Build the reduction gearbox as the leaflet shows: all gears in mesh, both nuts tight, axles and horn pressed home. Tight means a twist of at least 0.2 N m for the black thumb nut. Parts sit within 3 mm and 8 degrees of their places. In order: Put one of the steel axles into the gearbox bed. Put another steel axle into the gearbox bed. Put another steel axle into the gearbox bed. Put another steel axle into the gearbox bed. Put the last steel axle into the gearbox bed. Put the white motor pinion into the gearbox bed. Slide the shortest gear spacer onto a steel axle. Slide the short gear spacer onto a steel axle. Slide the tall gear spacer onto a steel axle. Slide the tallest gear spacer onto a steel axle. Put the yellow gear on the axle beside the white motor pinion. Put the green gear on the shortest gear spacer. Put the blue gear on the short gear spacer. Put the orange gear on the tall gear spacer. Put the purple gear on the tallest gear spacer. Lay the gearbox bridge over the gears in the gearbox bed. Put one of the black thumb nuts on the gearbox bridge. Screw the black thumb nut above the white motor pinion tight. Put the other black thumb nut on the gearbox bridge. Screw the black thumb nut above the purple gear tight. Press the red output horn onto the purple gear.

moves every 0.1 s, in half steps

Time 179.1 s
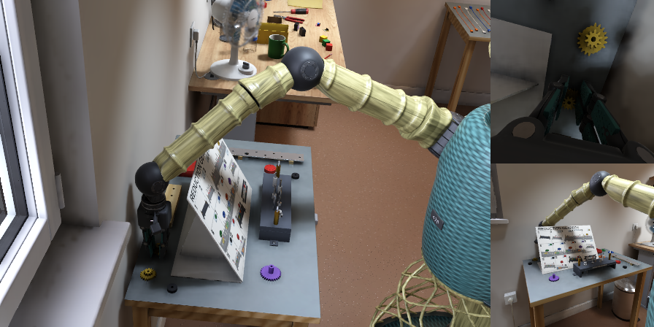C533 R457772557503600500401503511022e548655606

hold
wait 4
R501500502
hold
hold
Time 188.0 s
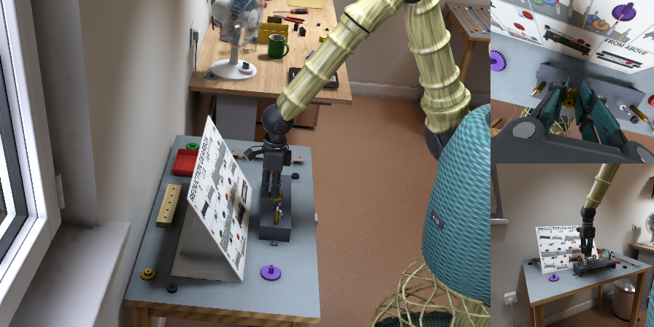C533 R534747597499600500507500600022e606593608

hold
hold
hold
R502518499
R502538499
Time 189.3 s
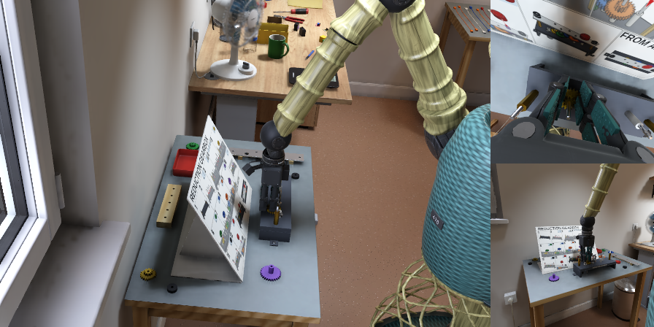C533 R534759597500600500506500600022e597599606

hold
R502500499499500498510
R502500499499500498506
R500500500
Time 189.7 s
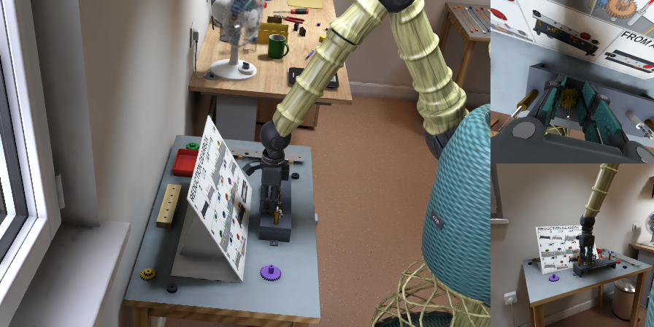C533 R534759597500600500506500600031e596599606

hold
hold
hold
R500484500
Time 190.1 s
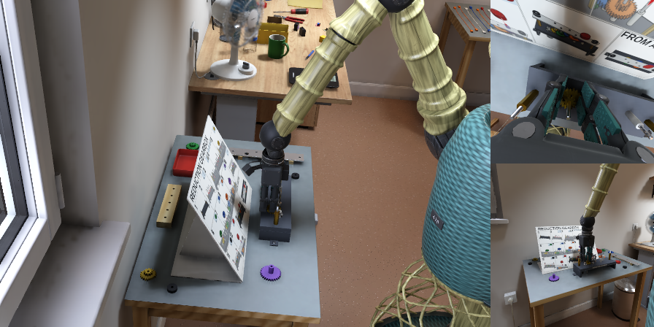C533 R534759597500600500506500600028e596599607

R500466500
R502436499
R499414502
R496408516
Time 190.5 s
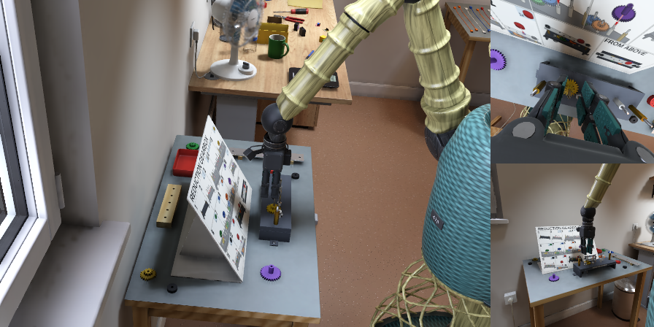C533 R534746598500600500506500600028e606593608

R493418533500500500507
R488434558
R484450578
R478470592
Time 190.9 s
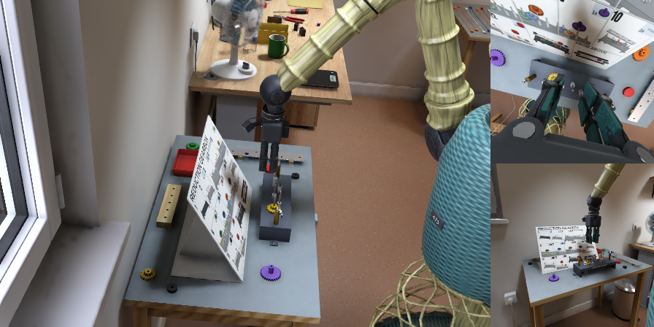C533 R531730612500600500506500600035e616588618

R472486600
R466500602
R462508601
R458514598
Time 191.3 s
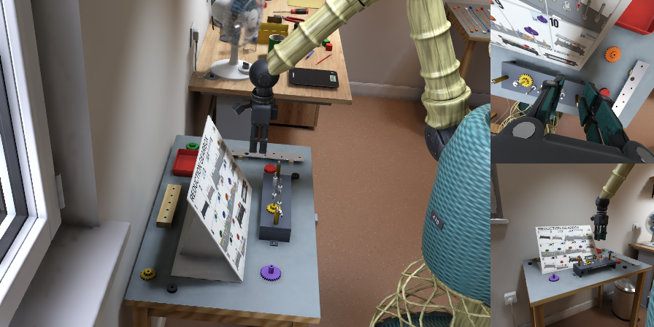C533 R524730635500600499506501600035e613590632

R455520595
R450524592
R445528589
R442532586
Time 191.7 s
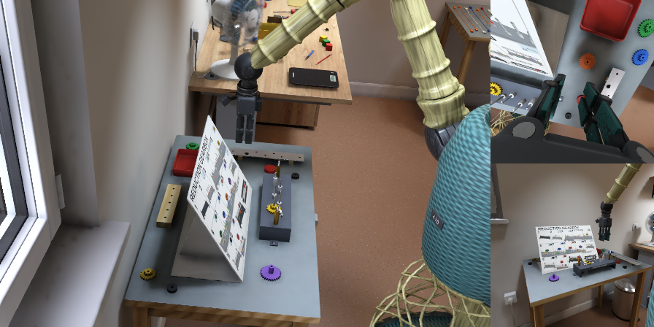C533 R513735655501600500506500600035e603597644

R439534583
R436536578501498502500e448550555
R433538576
R430540573
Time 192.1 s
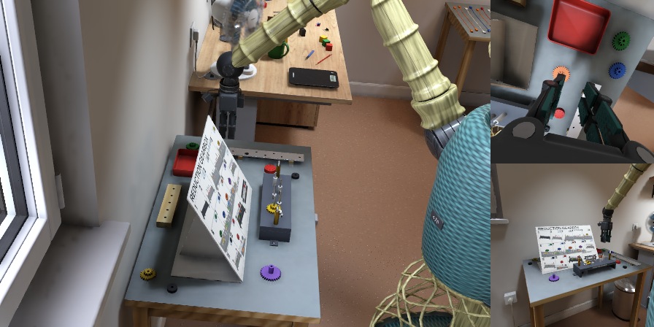C533 R501742671501600499506501600035e591608656

R426540568
R423542565
R422544561
R421546557
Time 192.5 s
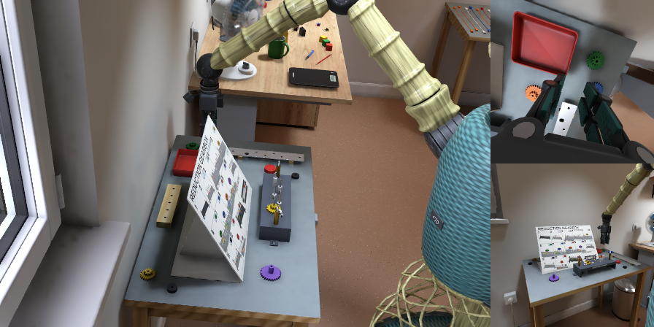C533 R482753688501600499505500600035e578623665

R420548553
R424550546
R432550537
R457534523
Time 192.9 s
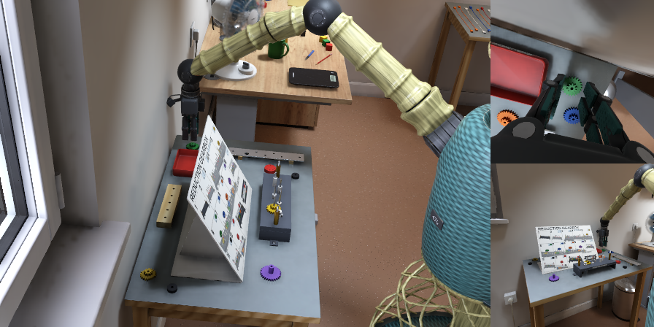C533 R467763698501600500506500600035e566641670

R483516507
R498502499
hold
hold
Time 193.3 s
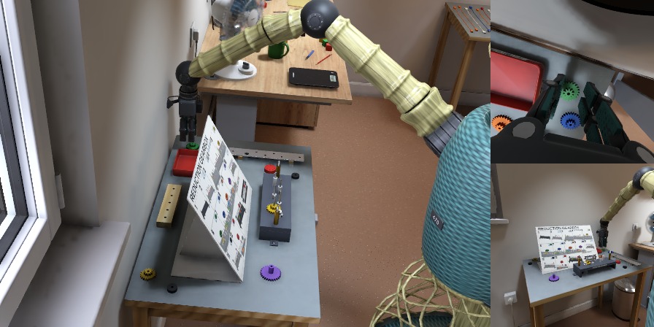C533 R466765698500600500505500600035e564643670

hold
hold
hold
R501498498
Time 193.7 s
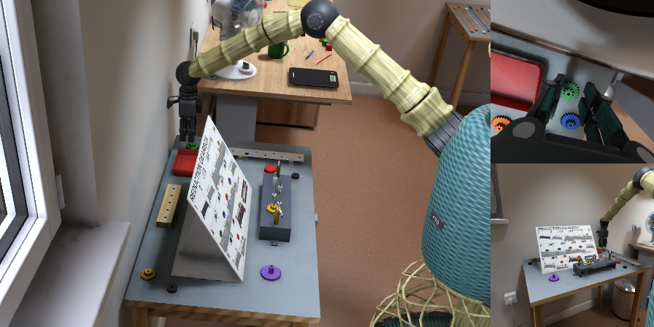C533 R466765698500600500505500600035e564643670

R501498496
hold
hold
hold
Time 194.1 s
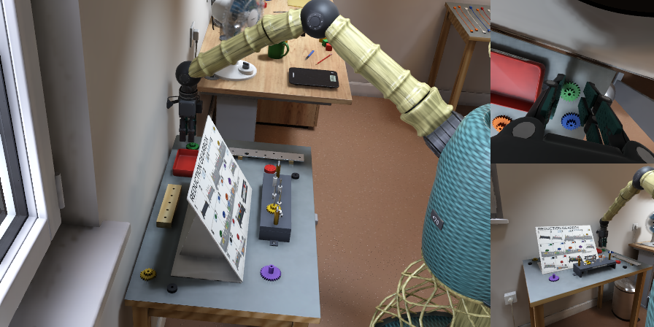C533 R466764698500600500505500600035e564643670

R502516499500506500500
R504532499500510500500
R502536499
R500526500
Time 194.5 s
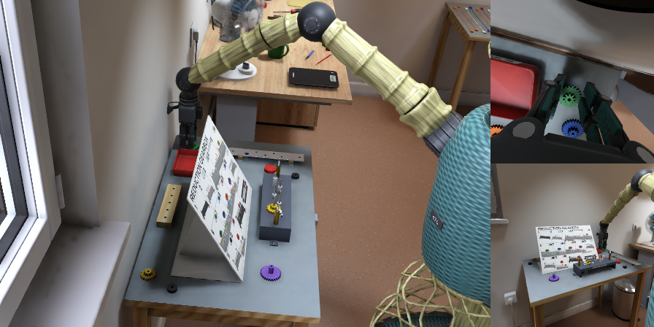C533 R466771698500600500510500600035e562646669

R501512498
hold
hold
R500498500500500500482
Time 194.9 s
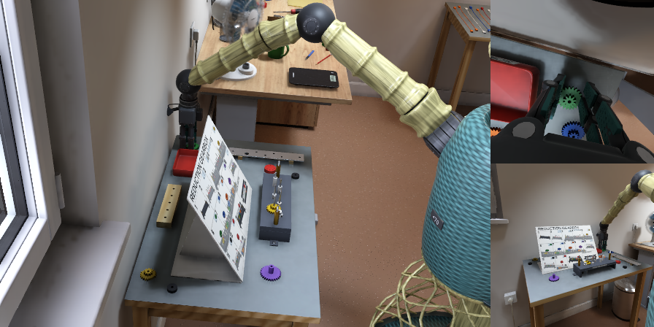C533 R466772698500600500510500600035e562647669

hold
hold
hold
hold
R502498499500500500493
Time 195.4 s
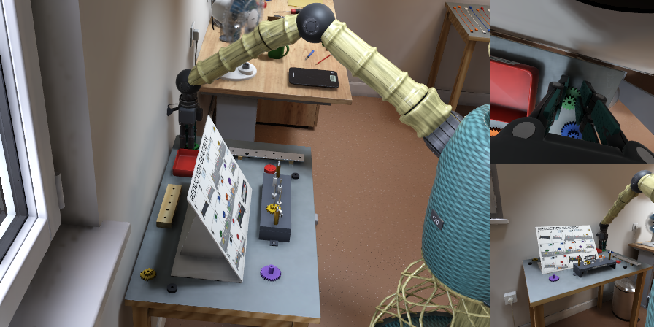C533 R466772698500600500510500600023e562647670

R502498499500500500504
hold
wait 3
R501488498
R503478497
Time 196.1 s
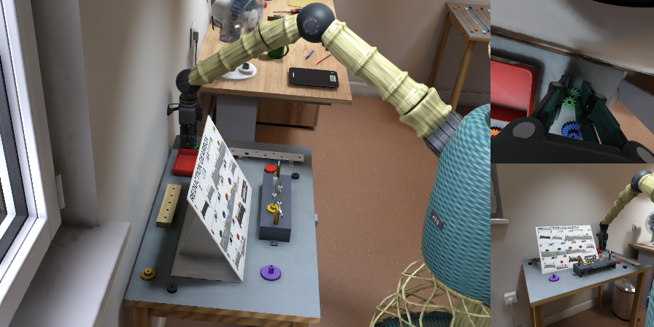C533 R466772698500600500510500600023e562646670

R514466492
R531460484500498500500
R554450471500496500500
R575446457500496500500
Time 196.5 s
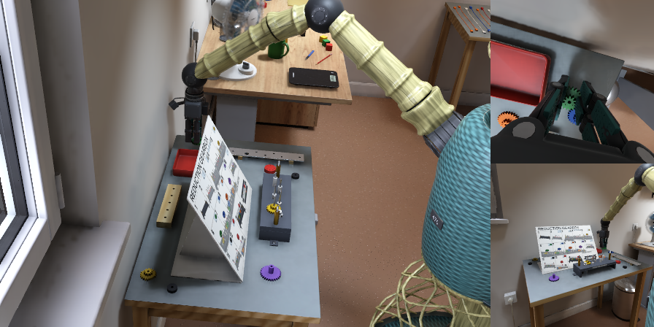C533 R471764696500600500509500600023e568636668

R583448448502496499500
R584454446501494498500
R583458442499494496500
R582462438499494498500
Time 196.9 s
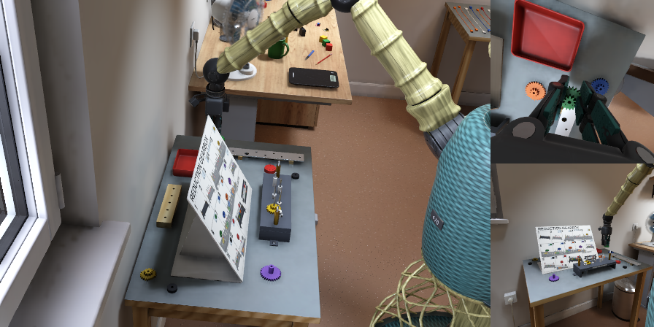C533 R491753683499600500505500600023e582618663

R580462434499494498500
R579464428499494498500e558442472
R573466424499494498500
R571470422499494498500
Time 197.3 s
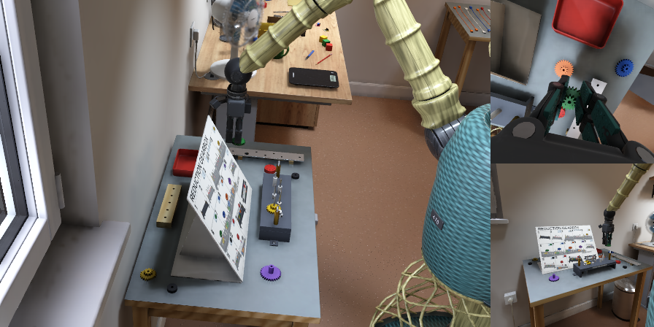C533 R508745667499600500500500600023e595605655

R565470418499492498500
R564470414499492498500
R559474411499494498500
R554476409499494498500
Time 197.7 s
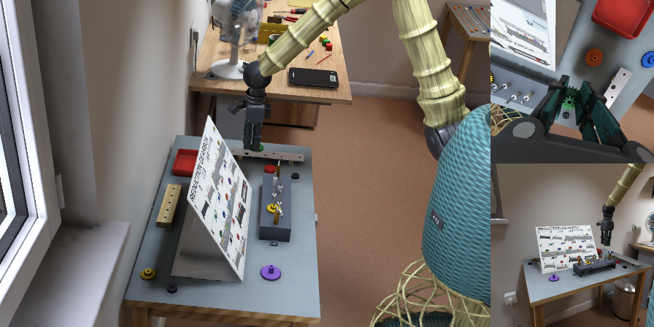C533 R522739649499600500495500600023e606595644

R551478405499494498500
R548480402499494498500
R543484399499494498500
R536488397498494499500
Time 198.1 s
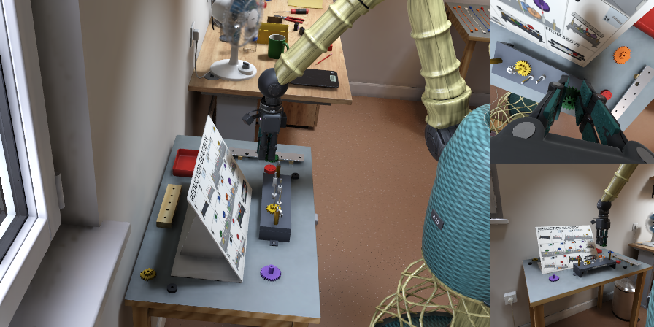C533 R531735630500600501491499600023e614590632

R533494396498492499500
R528500400
R519510419498496501500
R512518442498496501500
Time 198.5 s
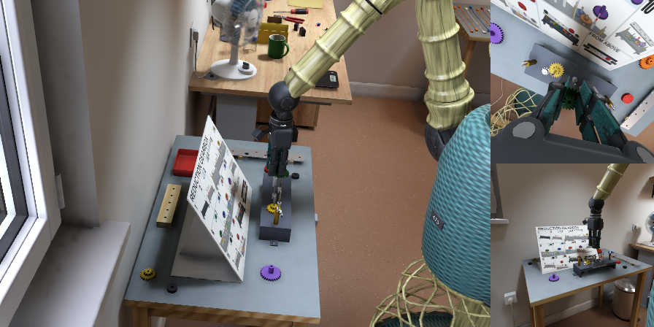C533 R538735607500600501486499599023e617588620

R505516469
R501512489
hold
hold
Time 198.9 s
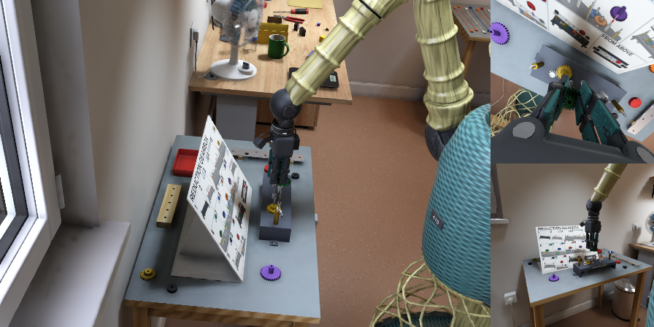C533 R539738603500600500485500599023e615589618

hold
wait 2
R500500500
R500502500
hold
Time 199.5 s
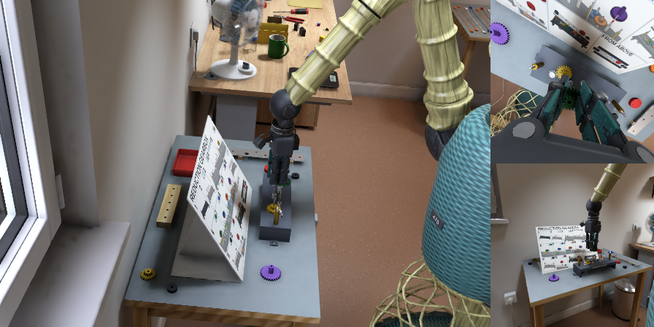C533 R539738603500600500485500599023e615589618

hold
hold
R500508500
R500518500
R500524500
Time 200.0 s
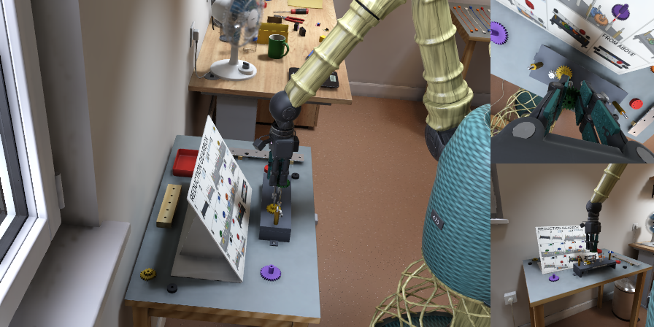C533 R539740603500600500485500599023e613589618

R500522500500498500500
R502518499
R502514499500500500500
R500510500500506500500
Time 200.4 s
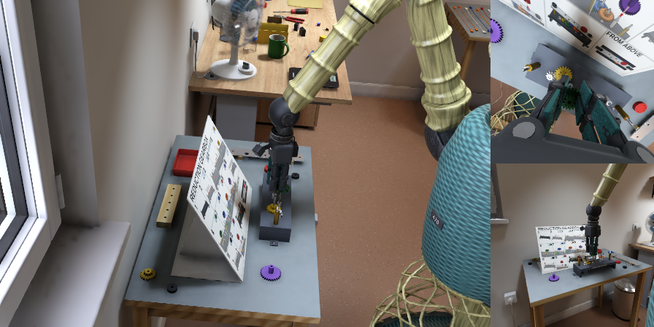C533 R539744603500600500485500599023e610591618

R498508501500514500500
R499506502500518500500
R501506502500518500500
R502506501500518500500
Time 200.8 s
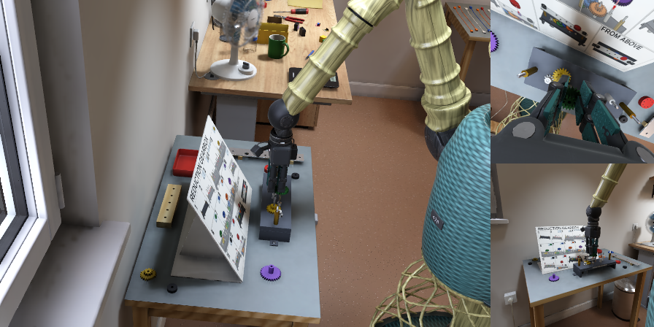C533 R538746604500600500497500600023e609592615

R501504502502518499500
R501502502502512499500
hold
hold
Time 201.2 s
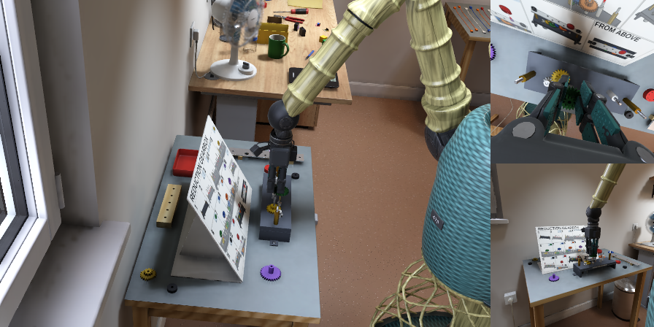C533 R538747604500600500506500600023e609592612

R500518500
R500536500
R500538500
R502530501
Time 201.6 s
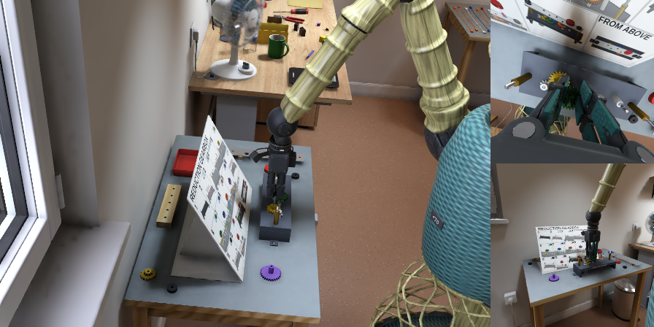C533 R538752604500600500506500600023e604594611

R502520499
R502516499
R502512499
R502508501
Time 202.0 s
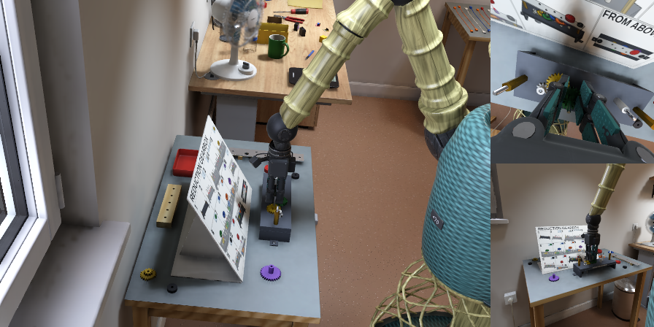C533 R538756604500600500506500600023e601596611

hold
hold
hold
R502500499500500500510
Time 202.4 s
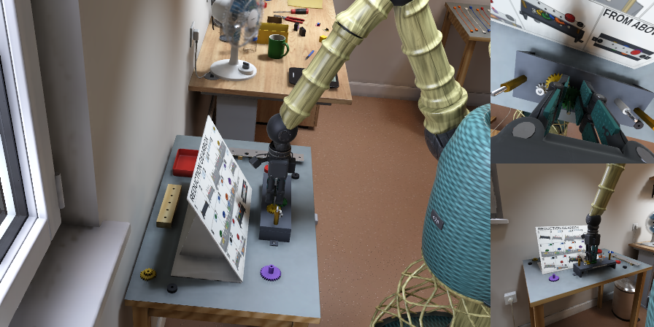C533 R538757604500600500506500600023e600596611

R502500499500500500505
hold
R500500500
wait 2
R500490500
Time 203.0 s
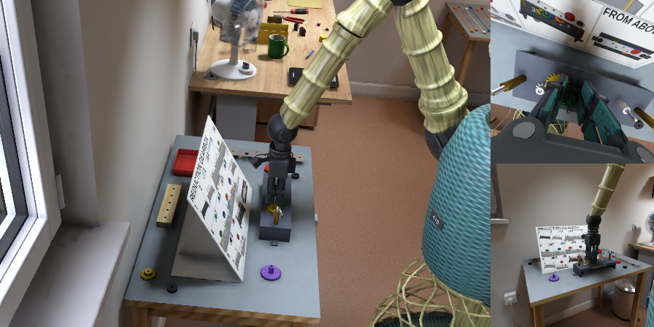C533 R539757604500600500506500600028e600596611

R500476500
R500452500
R498434501
R496436514
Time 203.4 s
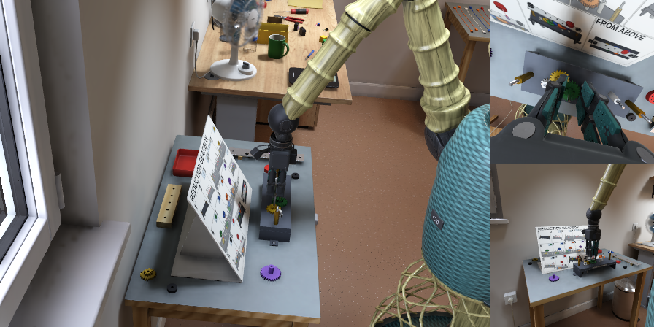C533 R539749604500600500506500600028e608592612

R492450530499498498507
R484468559
R475478585500498500500
R469490597500496500500e490506570
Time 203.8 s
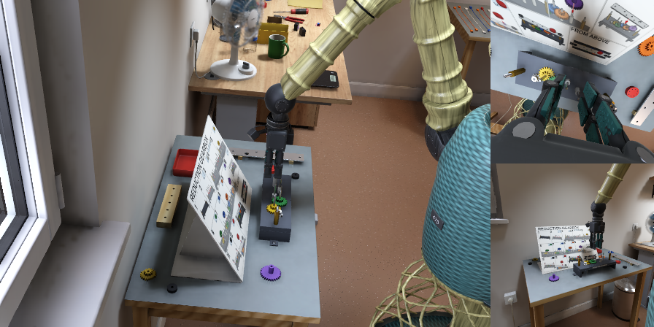C533 R535739617500600500504500600035e613590622

R465502600500496500500e480514571
R461510599502496499500e472518567
R458514598502496499500e468522562
R456516597
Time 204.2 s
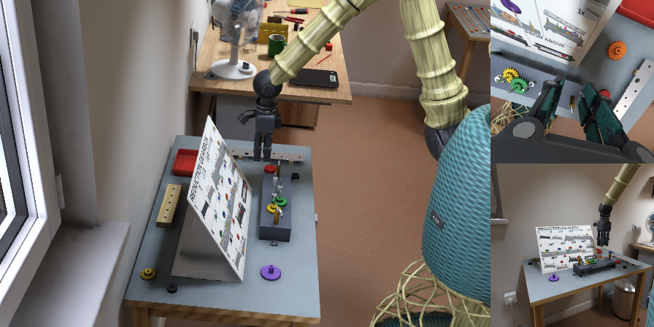C533 R527740639501600499501501600035e607594638

R454520597502496501500
R454522595502496501500
R450524592501496502500
R445526589501496502500
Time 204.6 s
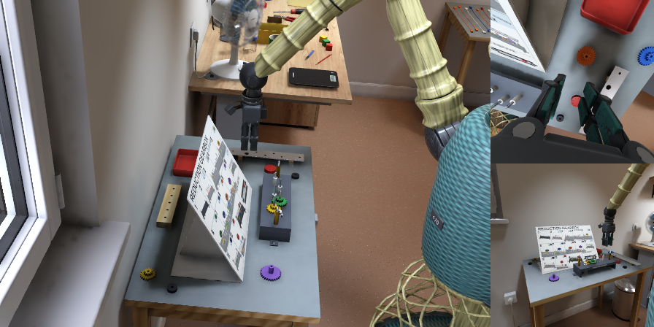C533 R519744658501600500499500600035e600601652

R444528590
R442530586502498501500
R441530582502496501500
R439532583501496502500
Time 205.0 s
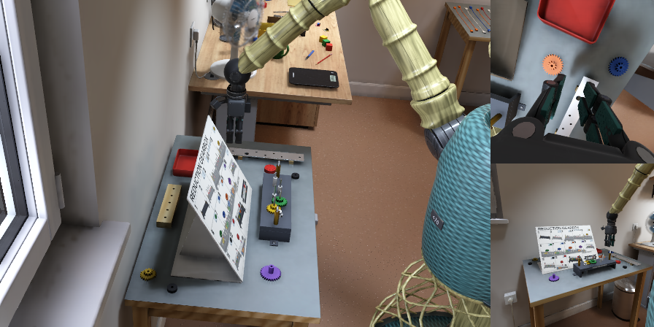C533 R505751680501600500496500600035e591611664

R437536582501496502500
R434538578
R436540572501498502500
R446538558501496502500
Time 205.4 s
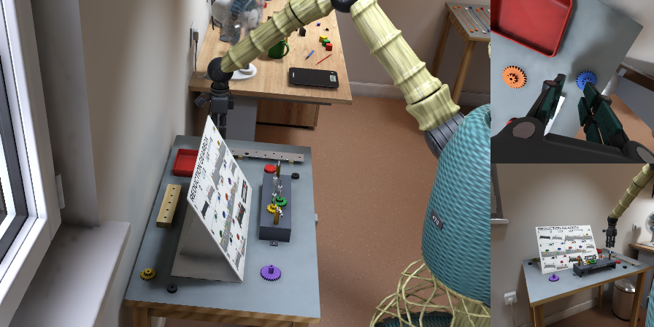C533 R493758695501600499494501600035e581626675

R461532543
R477520521
R491508505
hold
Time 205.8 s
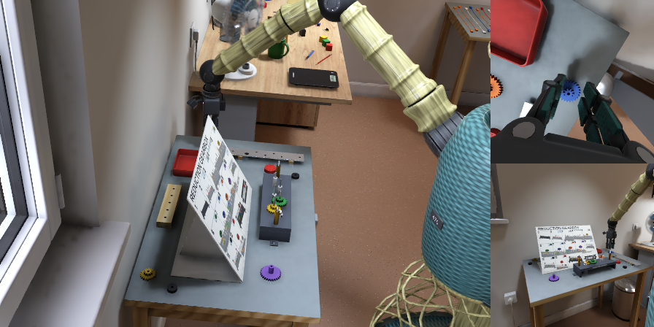C533 R486765704500600499492501600035e577633678

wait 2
R501500498
hold
R501498498
hold
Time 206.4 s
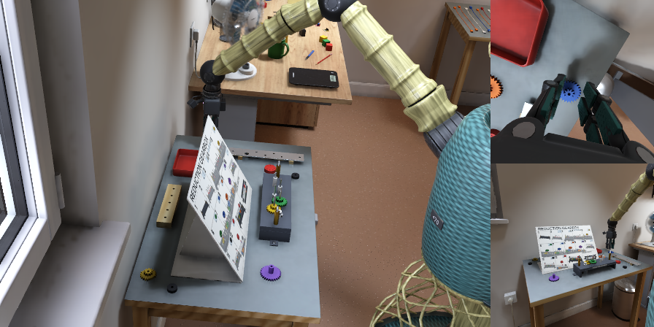C533 R486765703500600500492500600035e577633678

R499498498
hold
R501502498
R501516498500496500500
R501530498500494500500
R501534498502496499500
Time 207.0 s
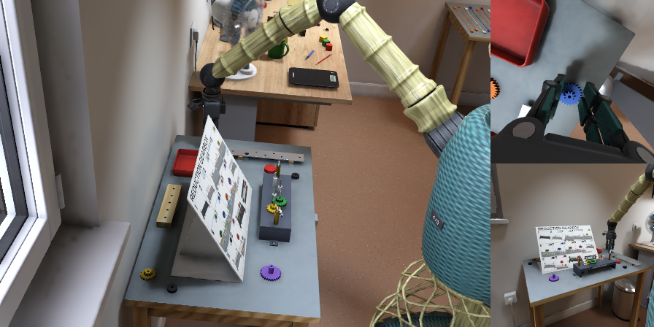C533 R486768703500600500490500599035e575635678

R501526498
R501512498
hold
hold
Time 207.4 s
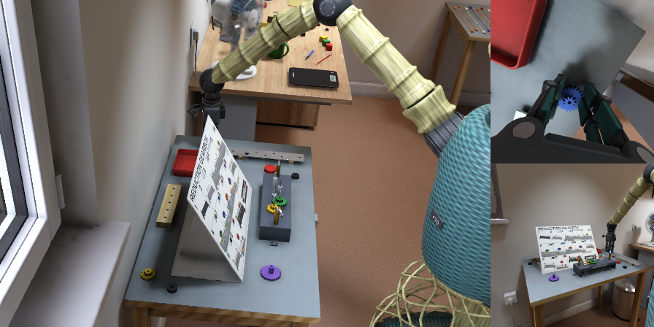C533 R486772703500600500489500599035e574636678

R502498499500500500482
hold
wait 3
R500498500500500500494
hold
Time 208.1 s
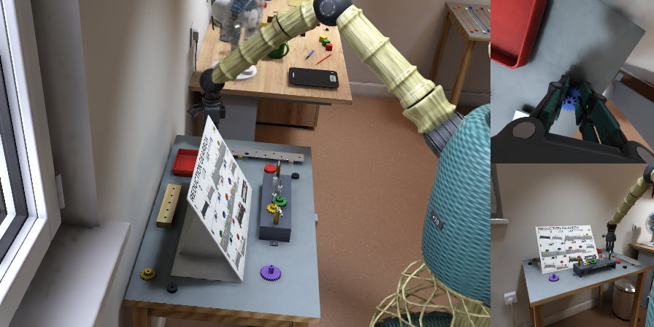C533 R486772703500600500489500599022e574636678

hold
hold
R501490498
R503482497
R508474491
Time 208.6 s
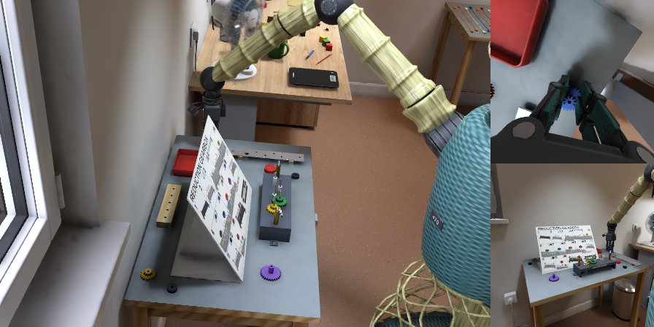C533 R486770703500600500489500599022e575635678

R517470480e522472497
R535458458500498500500e534452488
R555448440
R564446427
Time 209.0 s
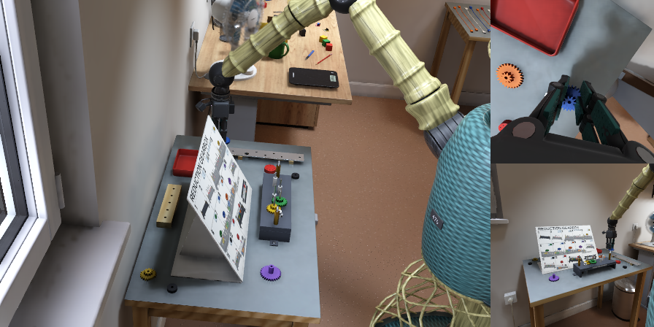C533 R495761693499600500488500599022e582625675

R564450422
R560454421
R559456420499498498500
R558458416
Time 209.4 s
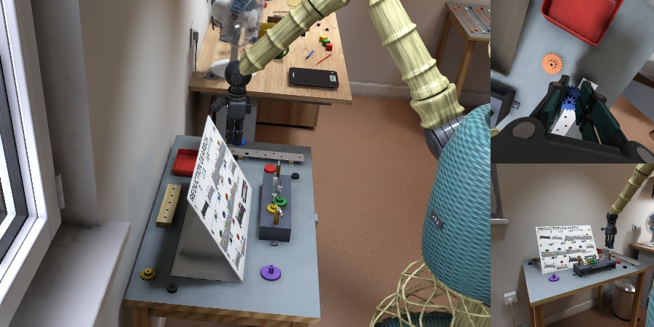C533 R508751675499600501488499599022e592610664

R557458412
R553460411
R550464410499498498500
R548466408
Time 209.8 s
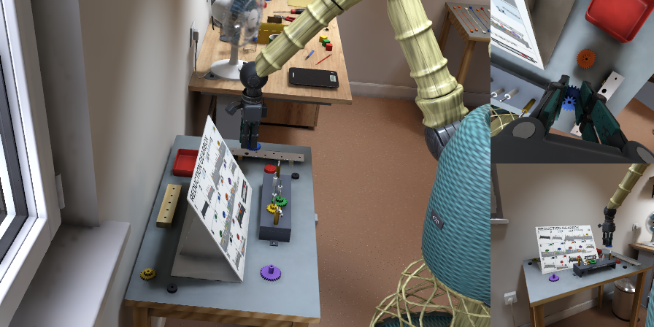C533 R519742656499600501487499599022e602599651

R546466405
R544468403498498499500
R539472401
R537478399
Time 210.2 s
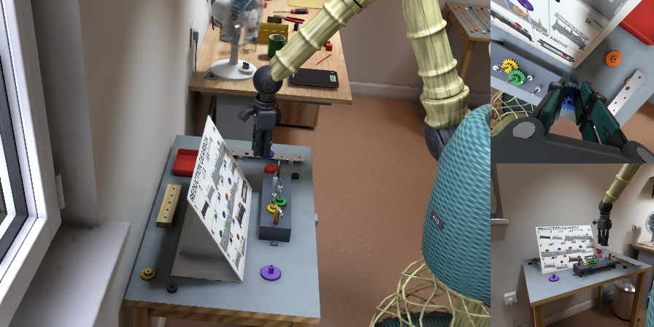C533 R528736634499600501486499599022e611592638

R534482398
R530490399499498498500
R526502406
R518514434
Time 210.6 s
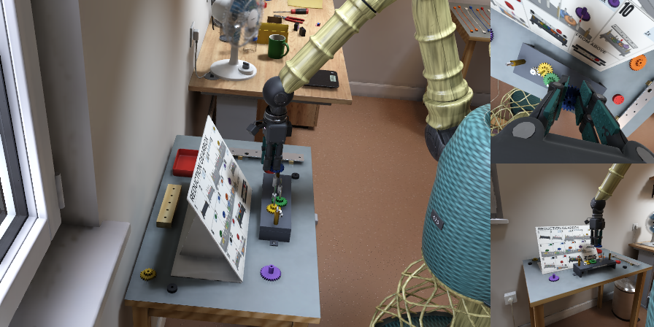C533 R535735614500600501485499599022e615589624

R508518464
R502516485
R500512494
hold
